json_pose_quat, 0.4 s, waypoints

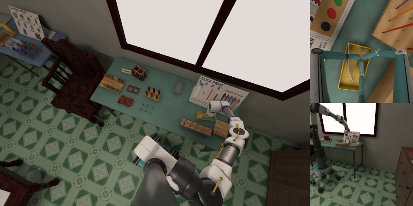R 611 -164 762, 6 -20 -98, -96 -27 -1, 8, tips 0 -9 168, 9 6 168, -9 6 168. Base. Head 39 69. Camera 20 29 2039, 28 23 -93, 63 -78 0
{"arm": {"position": [0.611, -0.164, 0.762], "rotation": [0.061, 0.793, -0.601, 0.086], "gripper": 0.008, "thumb": [0.000, -0.009, 0.168], "index": [0.009, 0.006, 0.168], "middle": [-0.009, 0.006, 0.168]}, "base": [0.000, 0.000, 0.000], "head": [0.683, 1.200]}

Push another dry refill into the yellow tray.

{"arm": {"position": [0.611, -0.164, 0.767], "rotation": [0.061, 0.790, -0.604, 0.080], "gripper": 0.020, "thumb": [0.000, -0.018, 0.168], "index": [0.016, 0.009, 0.168], "middle": [-0.016, 0.009, 0.168]}}
